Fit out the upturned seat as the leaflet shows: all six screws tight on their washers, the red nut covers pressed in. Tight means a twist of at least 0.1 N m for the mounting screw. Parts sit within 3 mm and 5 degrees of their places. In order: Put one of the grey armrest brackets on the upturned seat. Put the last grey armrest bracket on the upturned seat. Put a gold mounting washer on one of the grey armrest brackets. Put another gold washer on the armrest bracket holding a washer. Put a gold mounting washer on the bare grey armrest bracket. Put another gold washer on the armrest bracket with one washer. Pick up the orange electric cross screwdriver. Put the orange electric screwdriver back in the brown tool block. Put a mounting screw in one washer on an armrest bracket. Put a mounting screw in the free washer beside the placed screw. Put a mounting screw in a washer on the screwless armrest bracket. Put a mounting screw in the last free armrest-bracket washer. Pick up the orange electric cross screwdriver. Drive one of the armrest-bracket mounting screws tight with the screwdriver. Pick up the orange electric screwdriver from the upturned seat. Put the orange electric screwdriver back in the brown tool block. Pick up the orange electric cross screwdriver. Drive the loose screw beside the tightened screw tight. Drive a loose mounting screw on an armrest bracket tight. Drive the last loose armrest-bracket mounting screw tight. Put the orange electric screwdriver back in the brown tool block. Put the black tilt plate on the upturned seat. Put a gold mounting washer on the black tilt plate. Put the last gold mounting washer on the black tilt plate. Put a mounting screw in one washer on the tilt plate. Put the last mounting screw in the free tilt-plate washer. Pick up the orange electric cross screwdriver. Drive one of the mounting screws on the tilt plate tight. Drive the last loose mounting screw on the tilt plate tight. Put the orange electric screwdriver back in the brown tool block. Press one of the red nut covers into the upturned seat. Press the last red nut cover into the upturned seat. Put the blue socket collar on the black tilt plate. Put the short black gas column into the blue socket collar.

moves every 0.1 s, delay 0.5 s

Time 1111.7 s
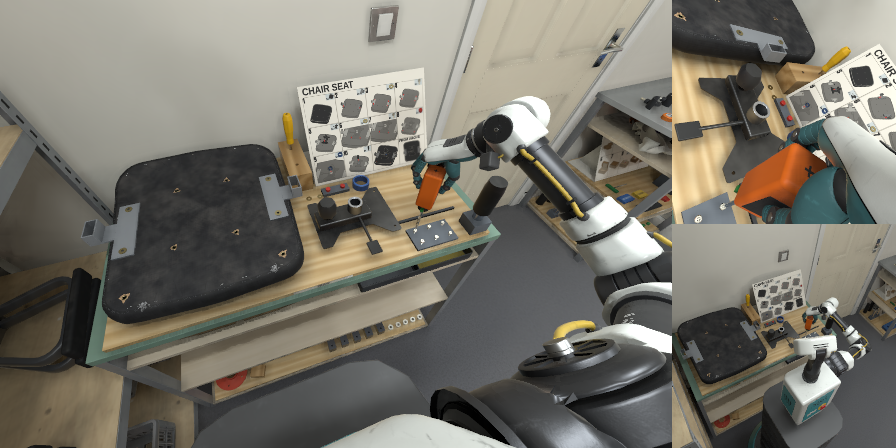C551 R556615377500600501414500551035t514521624i525571625m507572626r490544556l478542551e603585292 E480550

R499495499
R499495498
hold
R499496499
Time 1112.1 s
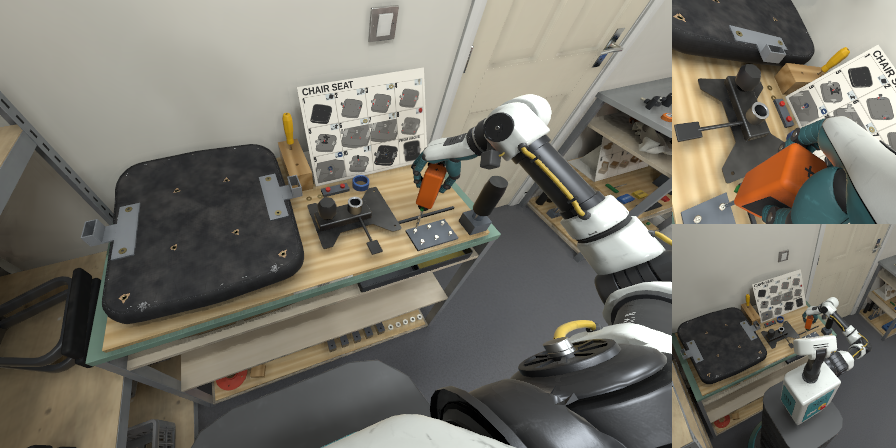C551 R556615377500600501414500551035t514521624i525571625m507572626r490544556l478542551e604585293 E480550

R499495499
hold
R499495499
R499495499
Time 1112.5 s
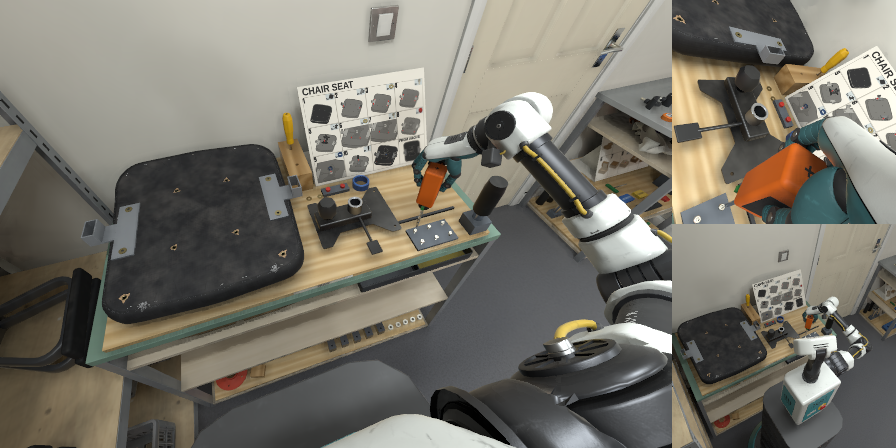C551 R556613377500600501414500551035t514521624i525571625m507572626r490544556l478542551e604584293 E480550

R499495499
hold
hold
R499497499
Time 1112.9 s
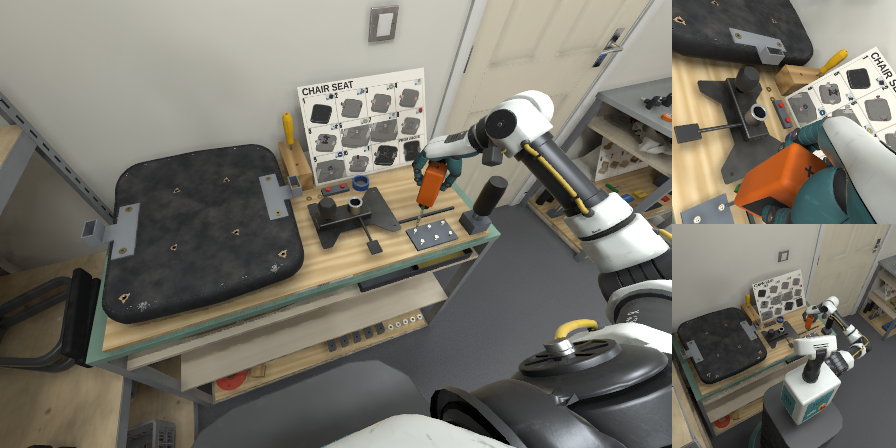C551 R556613377500600501414500551035t514521624i525571625m507572626r490544556l478542551e604584293 E480550

hold
hold
hold
hold
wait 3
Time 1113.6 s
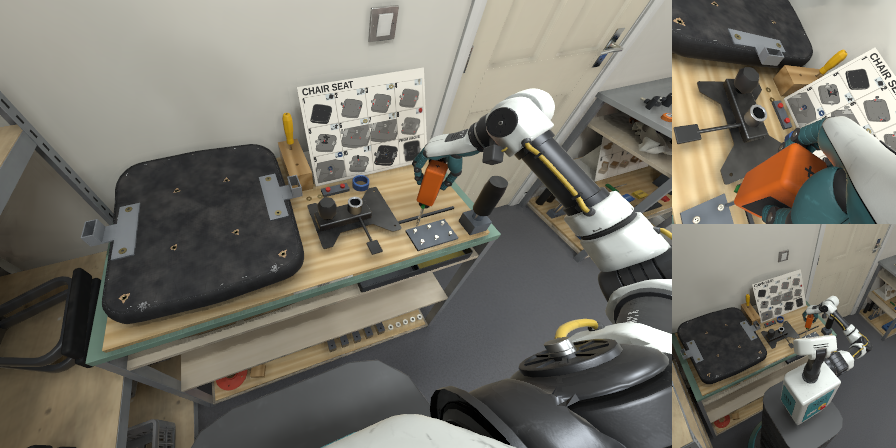C551 R556612377500600501414500551035t514521624i525571625m507572626r490544556l478542551e604583293 E480550

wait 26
R499496499
R499495499
R499493499
R499493499
R499493499
R499493499
R499493499
R499493499
R499493499
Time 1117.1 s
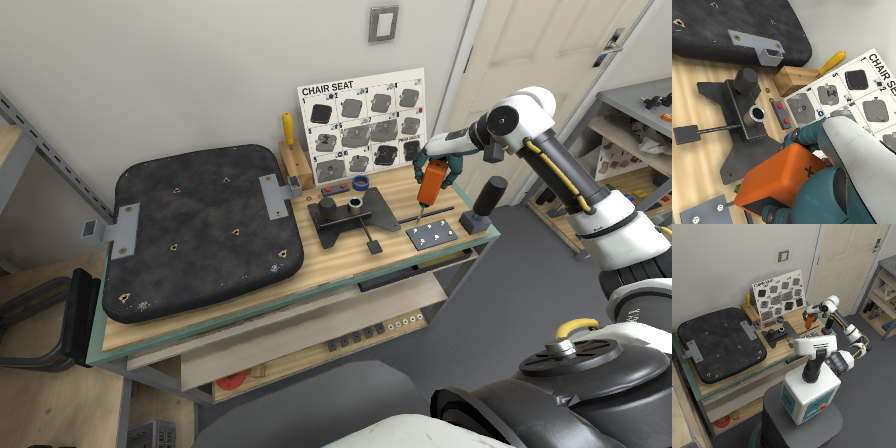C551 R556611377500600501414500551035t514521624i525571625m507572626r490544556l478542551e604583293 E480550

R499493499
R499493498
R499493498
hold
